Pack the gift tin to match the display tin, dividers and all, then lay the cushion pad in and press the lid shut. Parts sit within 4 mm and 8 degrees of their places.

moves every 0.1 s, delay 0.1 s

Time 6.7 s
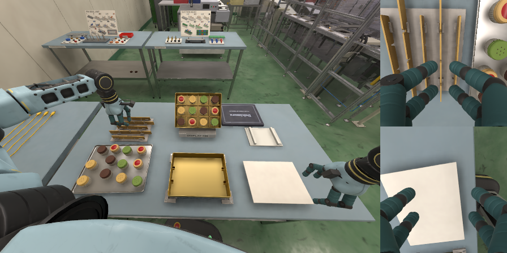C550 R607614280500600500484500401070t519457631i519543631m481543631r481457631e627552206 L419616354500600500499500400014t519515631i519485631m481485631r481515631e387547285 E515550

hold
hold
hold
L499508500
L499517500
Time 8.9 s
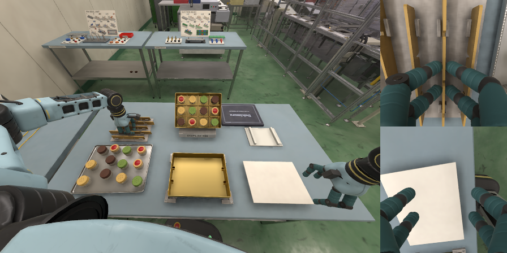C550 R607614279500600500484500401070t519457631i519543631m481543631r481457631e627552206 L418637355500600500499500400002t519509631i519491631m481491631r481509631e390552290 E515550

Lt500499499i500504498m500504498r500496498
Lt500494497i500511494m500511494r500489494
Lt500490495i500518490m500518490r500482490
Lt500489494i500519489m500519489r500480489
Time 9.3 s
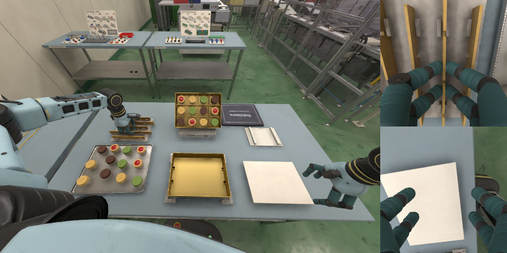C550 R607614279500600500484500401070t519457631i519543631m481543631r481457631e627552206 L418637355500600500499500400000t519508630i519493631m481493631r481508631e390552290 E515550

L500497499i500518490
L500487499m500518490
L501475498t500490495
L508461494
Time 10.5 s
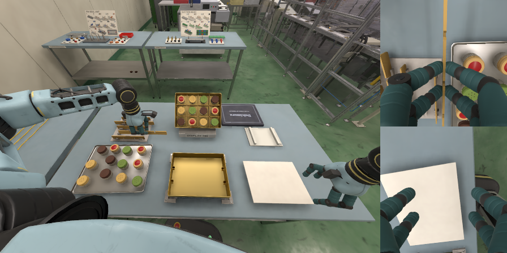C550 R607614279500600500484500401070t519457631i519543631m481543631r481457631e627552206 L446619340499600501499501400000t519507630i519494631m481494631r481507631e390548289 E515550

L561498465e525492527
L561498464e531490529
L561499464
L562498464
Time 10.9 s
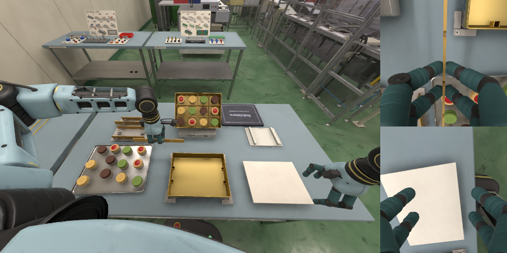C550 R607614279500600500484500401070t519457631i519543631m481543631r481457631e627552206 L468618328499600500499500400000t519507630i519494631m481494631r481507631e398545298 E515550

R499499499 L562498464
L562498464
L561498464500501498500e556494525
L558498466e557494520
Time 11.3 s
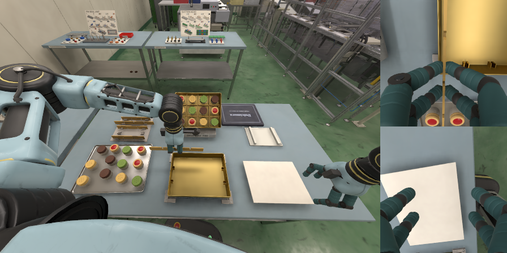C550 R607614279500600500484500401070t519457631i519543631m481543631r481457631e627552206 L489617317499600500499500400000t519507630i519494631m481494631r481507631e414542309 E515550

L553498468
L542499475
L530499482
L516500489
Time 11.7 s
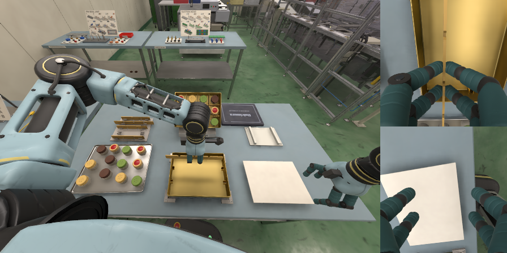C550 R607613279500600500484500401070t519457631i519543631m481543631r481457631e627552206 L506616308499600501498501400000t519507630i519494631m481494631r481507631e432540315 E515550

hold
hold
hold
hold
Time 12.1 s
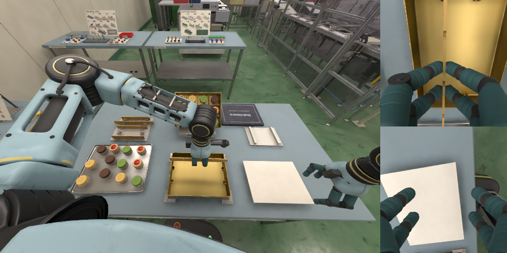C550 R607613279500600500484500401070t519457631i519543631m481543631r481457631e627552206 L509616306500600500498500400000t519507630i519494631m481494631r481507631e436540316 E515550

hold
hold
L498499500
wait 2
L498500499
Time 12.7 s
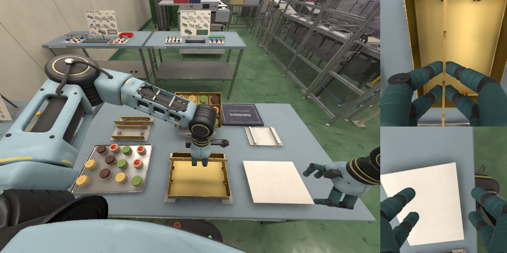C550 R607613279500600500484500401070t519457631i519543631m481543631r481457631e627552206 L509616306500600500498500400000t519507630i519494631m481494631r481507631e436540316 E515550

hold
hold
L499509499
L499518499
L500527499500499500500
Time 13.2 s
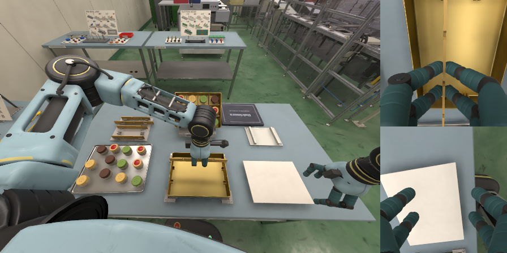C550 R607613279500600500484500401070t519457631i519543631m481543631r481457631e627552206 L509618306500600500498500400000t519507630i519494631m481494631r481507631e436541316 E515550

L500531499
L499529499
L499526499
L499521499e507507501
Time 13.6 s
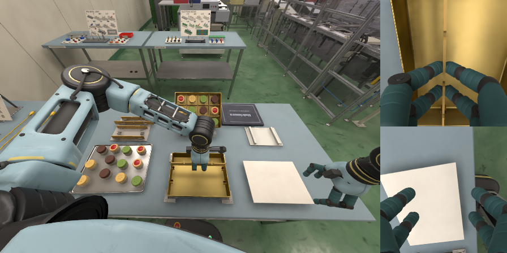C550 R607613279500600500484500401070t519457631i519543631m481543631r481457631e627552206 L509628306500600500499500400000t519507630i519494631m481494631r481507631e438546317 E515550

L499518499e504507501
L498516499e503506501
Re500501502 L498515499
hold
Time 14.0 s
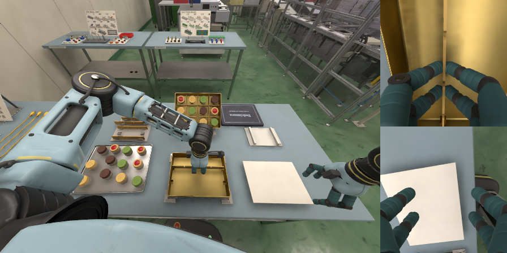C550 R607615279500600500484500401070t519457631i519543631m481543631r481457631e627552206 L509636306500600500499500400000t519507630i519494631m481494631r481507631e440550318 E515550

L499505499500500500500
hold
L499500499
hold
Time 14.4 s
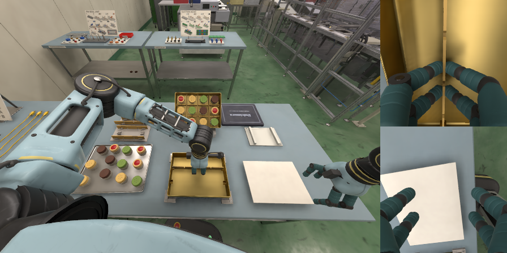C550 R607614279500600500484500401070t519457631i519543631m481543631r481457631e627552206 L509637306500600500499500400000t519507630i519494631m481494631r481507631e440551318 E515550

Lt500493497i500513493m500514493r500485492
Lt500498499i500505498m500505498r500495498
Lt500501500i500499500m500499500r500501500
Lt500503500i500497500m500497500r500503500
Lt500505500i500495500m500495500r500505500
Lt500507501i500493500m500493500r500507500
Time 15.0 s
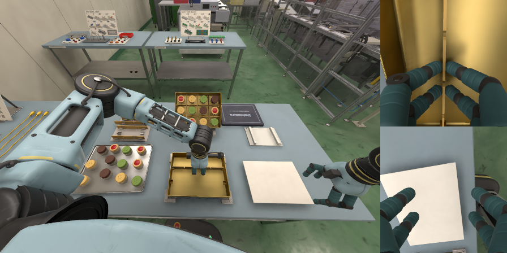C550 R607614279500600500484500401070t519457631i519543631m481543631r481457631e627552206 L509637306500600500499500400003t519510630i519491631m481491631r481510631e440551318 E515550

Lt500504501r500505500
Li500497500m500497500
hold
L499498500
L499495500
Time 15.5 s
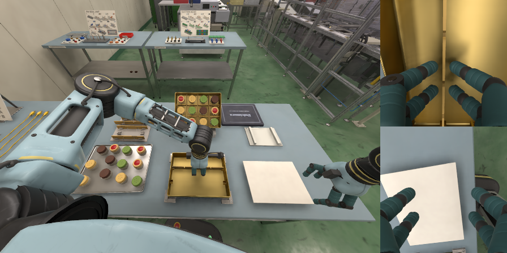C550 R607614279500600500484500401070t519457631i519543631m481543631r481457631e627552206 L509637306500600500499500400014t519515631i519485631m481485631r481515631e440551318 E515550

L499486499e498489500
Re500500501 L497476500
L490466505
L481461513
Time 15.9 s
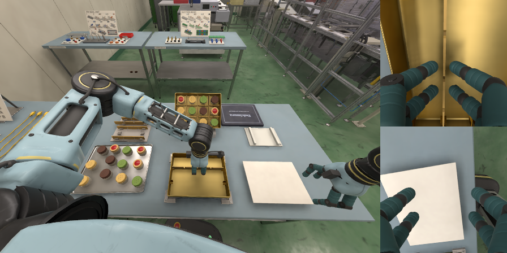C550 R607614279500600500484500401070t519457631i519543631m481543631r481457631e627552206 L509634306500600500499500400013t519515631i519485631m481485631r481515631e439549317 E515550

L467468523e460483492
Re500501502 L456480532e453488489
L448492537e451496485
L446497539e452501482
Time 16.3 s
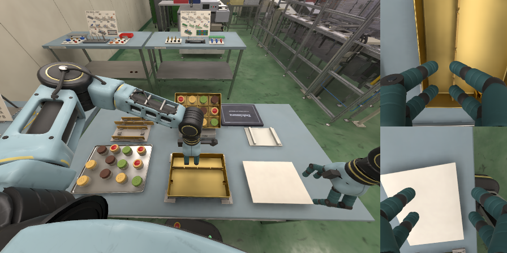C550 R607614279500600500484500401070t519457631i519543631m481543631r481457631e627552206 L500623313501600500499500400013t519515631i519485631m481485631r481515631e427544315 E515550

L445499539e455502480
L445500539e459503479
L445500539e464504479
L445500539e470503480
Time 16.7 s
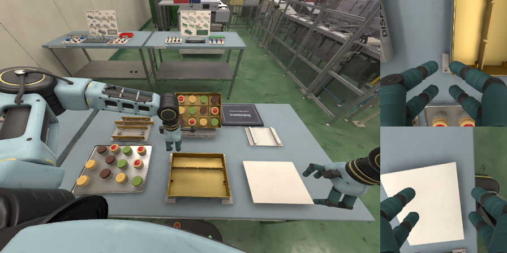C550 R607614279500600500484500401070t519457631i519543631m481543631r481457631e627552205 L482622326501600500499500400013t519515631i519485631m481485631r481515631e410543308 E515550

L446500540
L446500540
L446500539
L445500539
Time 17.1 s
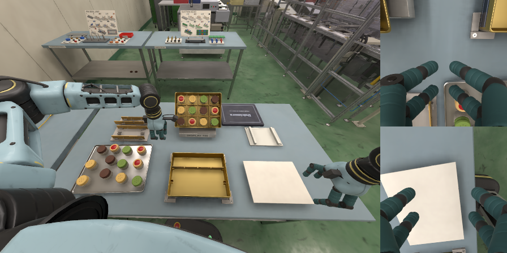C550 R607613279500600500484500401070t519457631i519543631m481543631r481457631e627552206 L463621340501600500499500400013t519515631i519485631m481485631r481515631e400545301 E515550

L445500539
L445500539
L446500539e498501498
L446500539e503499503
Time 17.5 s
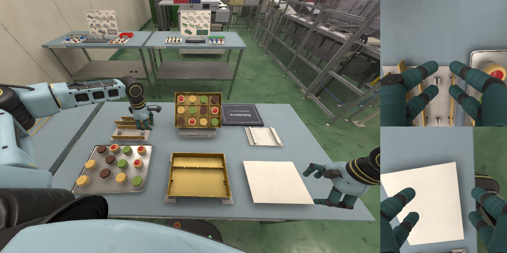C550 R607613279500600500484500401070t519457631i519543631m481543631r481457631e627552206 L444621353501600499499499400013t519515631i519485631m481485631r481515631e396547297 E515550

L447500539
L449501537
L458504530
L469507522
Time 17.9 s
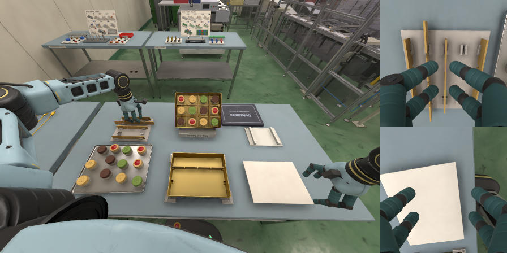C550 R607614279500600500484500401070t519457631i519543631m481543631r481457631e627552205 L426622366501600499499499400013t519515631i519485631m481485631r481515631e398547298 E515550

L482507512
hold
hold
hold
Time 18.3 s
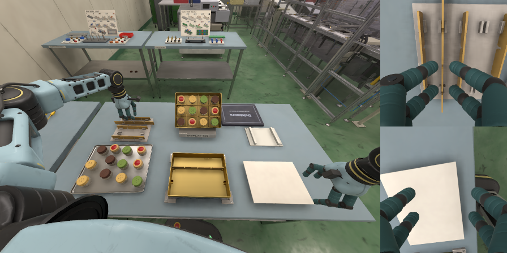C550 R607614279500600500484500401070t519457631i519543631m481543631r481457631e627552205 L418624372501600499499499400013t519515631i519485631m481485631r481515631e400549300 E515550

hold
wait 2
L501499499
hold
hold
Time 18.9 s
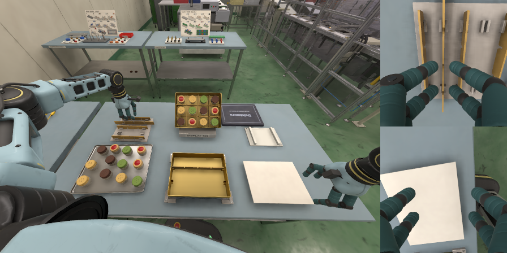C550 R607614279500600500484500401070t519457631i519543631m481543631r481457631e627552205 L418624372500600500499500400013t519515631i519485631m481485631r481515631e400549300 E515550

hold
L500508499
L499516500
L499524499
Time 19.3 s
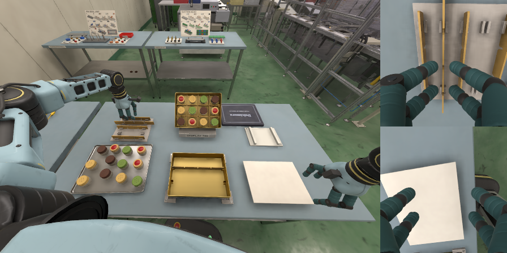C550 R607614279500600500484500401070t519457631i519543631m481543631r481457631e627552206 L418625372500600500499500400013t519515631i519485631m481485631r481515631e400549300 E515550

L499526499
L499524499
L500520499
L500512499
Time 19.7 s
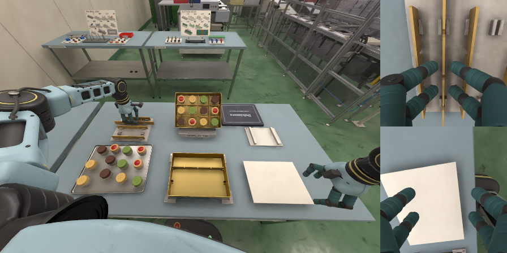C550 R607614279500600500484500401070t519457631i519543631m481543631r481457631e627552205 L418634373500600500499500400013t519515631i519485631m481485631r481515631e402553302 E515550

hold
hold
hold
Lt500495500i500505500m500505500r500495500
hold
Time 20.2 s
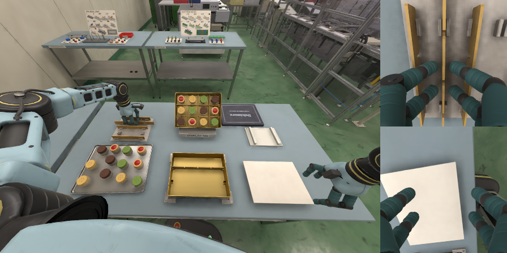C550 R607614279500600500484500401070t519457631i519543631m481543631r481457631e627552205 L418636373500600500499500400013t519515631i519485631m481485631r481515631e402554302 E515550

L499500499t500495500m500505500r500495500
Lt500495500i500505500m500505500r500495500
Lt500495500i500505500m500505500r500495500
L500499499t500497500i500505500m500505500r500495500
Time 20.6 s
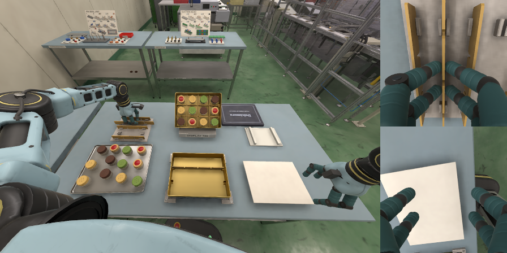C550 R607614279500600500484500401070t519457631i519543631m481543631r481457631e627552205 L418637373500600500499500400001t519508631i519491631m481491631r481509631e402554302 E515550

Lt500497499i500504498m500505498r500496498
Lt500493496i500511494m500512494r500489494
Lt500488494i500518490m500518490r500482490
Lt500488493i500518490m500518489r500482490
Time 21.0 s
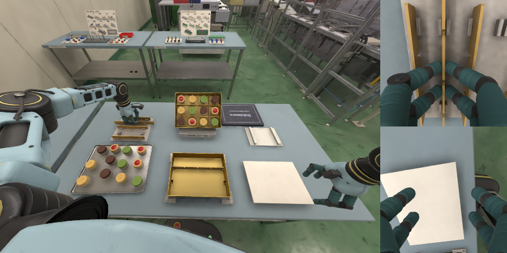C550 R607614279500600500484500401070t519457631i519543631m481543631r481457631e627552205 L418637373500600500499500400000t519507631i519493631m481493631r481507631e402554302 E515550

L500497499m500518490
L500488499
L501476498e496489498
L506463493t500489495e492483493
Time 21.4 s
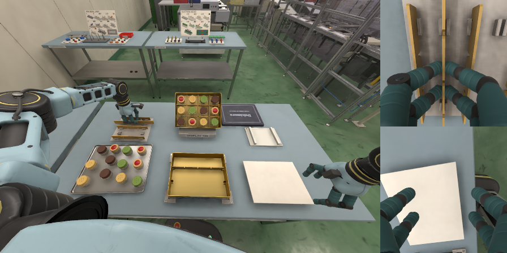C550 R607614279500600500484500401070t519457631i519543631m481543631r481457631e627552205 L418634373500600500499500400000t519507630i519493630m481493631r481507631e402554302 E515550

L513456486
L526463475
L537476464
L546489457
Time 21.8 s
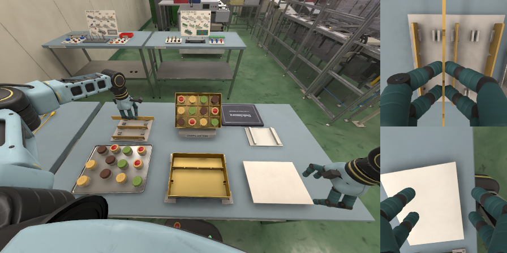C550 R607614279500600500484500401070t519457631i519543631m481543631r481457631e627552205 L424622368500600501499501400000t519507630i519493630m481493631r481507631e398548298 E515550

L549496454
L550499454e496496495
L550500453
L550499453
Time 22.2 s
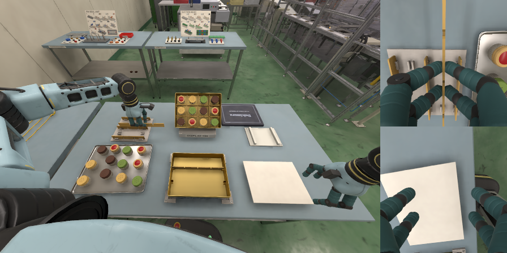C550 R607614279500600500484500401070t519457631i519543631m481543631r481457631e627552206 L440620353499600501499501400000t519507630i519493630m481493631r481507631e394547294 E515550

L550499453
L550500453
L549500453e515493514
L550500452
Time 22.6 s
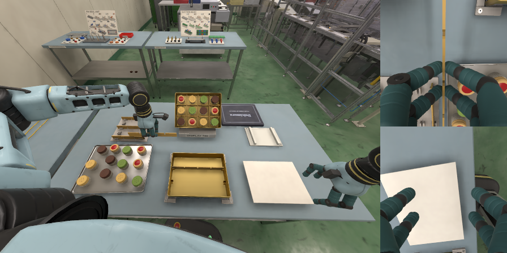C550 R607614279500600500484500401070t519457631i519543631m481543631r481457631e627552206 L458620337499600501499501400000t519507630i519493630m481493631r481507631e395546296 E515550

L549500453
L550500452
L549500453
L549500452
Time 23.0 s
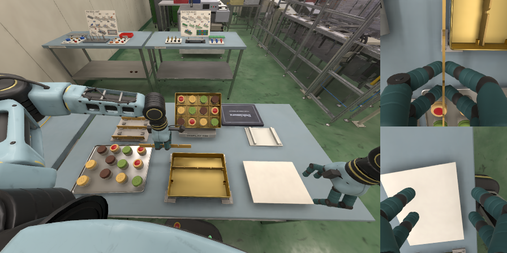C550 R607614279500600500484500401070t519457631i519543631m481543631r481457631e627552206 L475620322499600501499501400000t519507630i519493630m481493631r481507631e403544302 E515550

L550500453e545494525
L550500452499501499500e552495524
L550500453e558495521
L548502453
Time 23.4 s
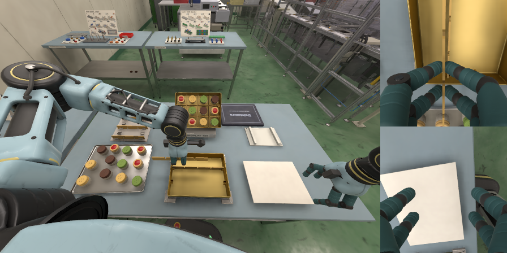C550 R607614279500600500484500401070t519457631i519543631m481543631r481457631e627552206 L492620306499600501499501400000t519507630i519493630m481493631r481507631e418541311 E515550

L545504456
L535510465
L523514476
L511513487
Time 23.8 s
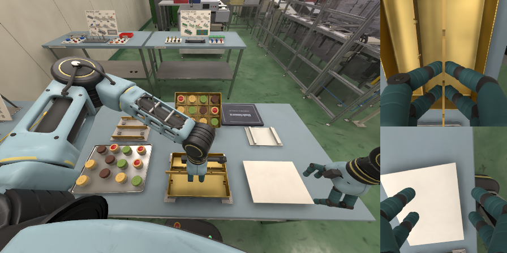C550 R607613279500600500484500401070t519457631i519543631m481543631r481457631e627552206 L507621293499600501499501400000t519507630i519493630m481493631r481507631e437542317 E515550

L504507494
hold
hold
hold
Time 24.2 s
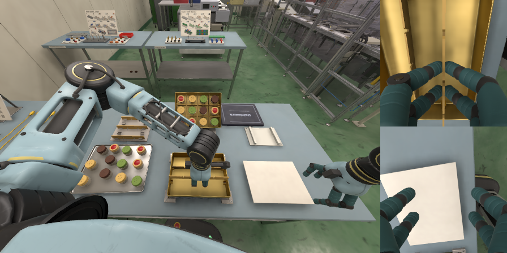C550 R607613279500600500484500401070t519457631i519543631m481543631r481457631e627552206 L509624291500600500499500400000t519507630i519493630m481493631r481507631e442544317 E515550

hold
hold
L498500500
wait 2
L498500499
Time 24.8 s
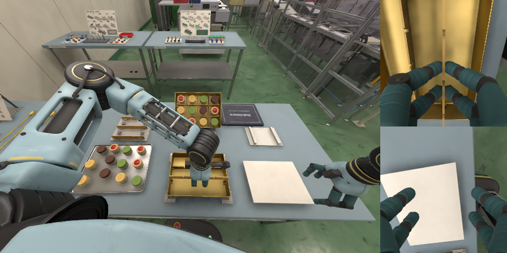C550 R607613279500600500484500401070t519457631i519543631m481543631r481457631e627552206 L509624291500600500499500400000t519507630i519493630m481493631r481507631e442544317 E515550

hold
hold
L499507499
L500515499
L500520500
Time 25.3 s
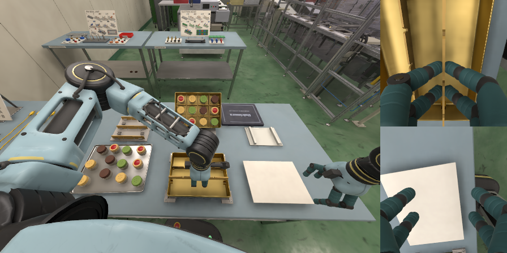C550 R607613279500600500484500401070t519457631i519543631m481543631r481457631e627552206 L509625291500600500499500400000t519507630i519493630m481493631r481507631e442544317 E515550

L499520500
L499517499
L498516499
L499515499
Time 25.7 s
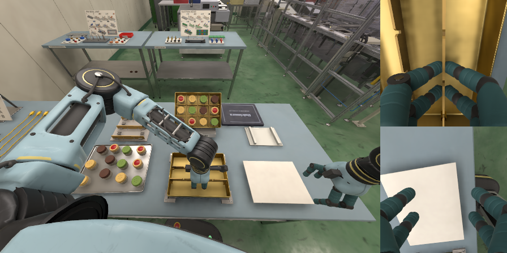C550 R607613279500600500484500401070t519457631i519543631m481543631r481457631e627552206 L509632291500600500499500400000t519507630i519493630m481493631r481507631e443548318 E515550

L499514499
L499509499
hold
hold
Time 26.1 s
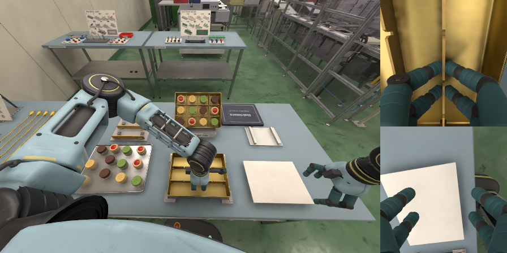C550 R607613279500600500484500401070t519457631i519543631m481543631r481457631e627552206 L509637291500600500499500400000t519507630i519493630m481493631r481507631e444551318 E515550

hold
Lt500495498i500509496m500509496r500491496
Lt500501500i500501500m500501500r500501500
Lt500502500i500498500m500498500r500502500
Lt500504500i500496500m500496500r500504500
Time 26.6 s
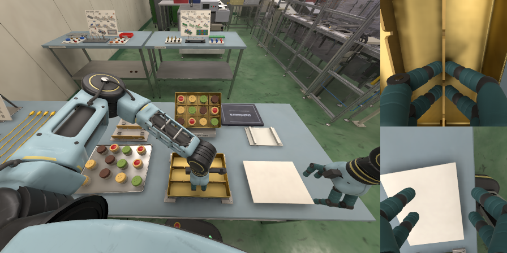C550 R607613279500600500484500401070t519457631i519543631m481543631r481457631e627552206 L509637291500600500499500400000t519508631i519492631m481493631r481508631e444551318 E515550

Lt500506500i500494500m500493500r500506500
Li500494500
L499500500
hold
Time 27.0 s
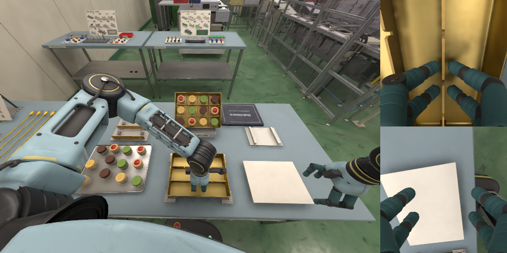C550 R607613279500600500484500401070t519457631i519543631m481543631r481457631e627552206 L509637291500600500499500400011t519514631i519487631m481487631r481513631e444551318 E515550

L499499500
L499498499e502495500
L499491499
L499481499
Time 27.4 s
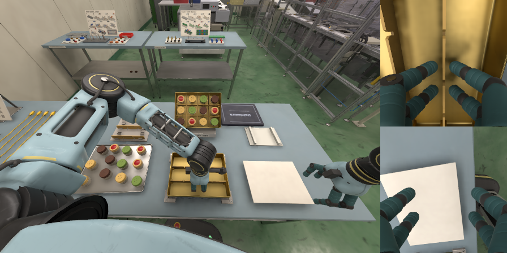C550 R607613279500600500484500401070t519457631i519543631m481543631r481457631e627552206 L509637291500600500499500400014t519515631i519485631m481485631r481515631e444551318 E515550

L493470503
L483461509
L468464518
L454475526
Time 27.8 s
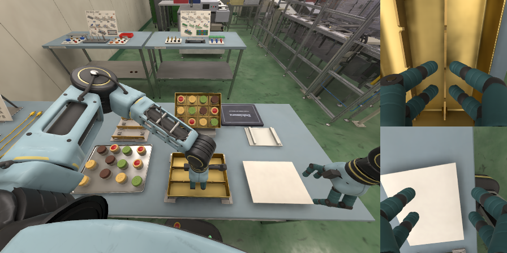C550 R607614279500600500484500401070t519457631i519543631m481543631r481457631e626552206 L507628292500600500498500400014t519515631i519485631m481485631r481515631e440546317 E515550

L445488532e434491482
L441496535
L440499536
L440500536
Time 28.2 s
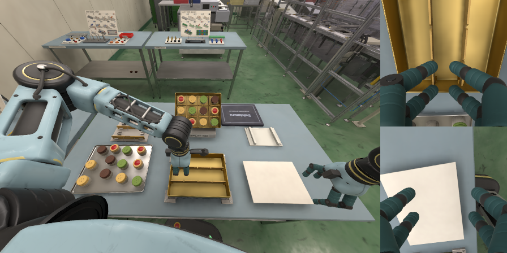C550 R607614279500600500484500401070t519457631i519543631m481543631r481457631e627552206 L491622302501600500498500400014t519515631i519485631m481485631r481515631e418542311 E515550

L440500536
L439500536
L439500536
L439500536e466508463
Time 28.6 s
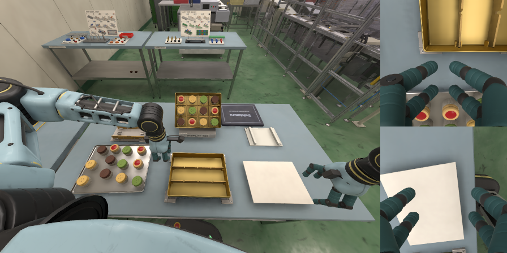C550 R607614279500600500484500401070t519457631i519543631m481543631r481457631e627552206 L470622315501600500498500400014t519515631i519485631m481485631r481515631e398545298 E515550

L440501536
L440501536
L440501536
L439500536501499501500
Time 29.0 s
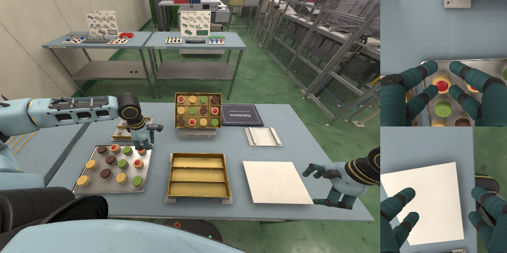C550 R607614280500600500484500401070t519457631i519543631m481543631r481457631e627552206 L450622327501600499498499400014t519515631i519485631m481485631r481515631e388549286 E515550

L439500535
L440501534
L447503531
L458506525
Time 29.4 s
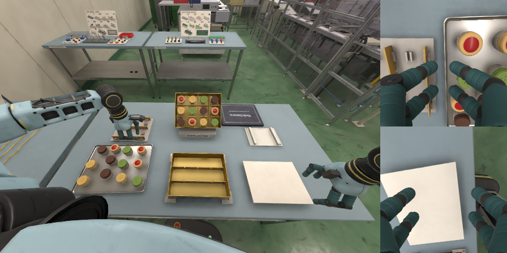C550 R607614280500600500484500401070t519457631i519543631m481543631r481457631e627552206 L429622339501600500499500400014t519515631i519485631m481485631r481515631e384551279 E515550

L472507516
L485505508
hold
hold
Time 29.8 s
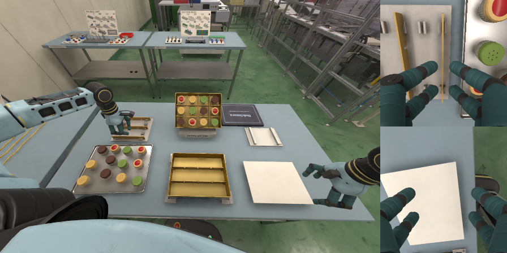C550 R607614279500600500484500401070t519457631i519543631m481543631r481457631e627552206 L418624346501600500499500400014t519515631i519485631m481485631r481515631e384551279 E515550

hold
hold
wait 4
L501508499
L500516499
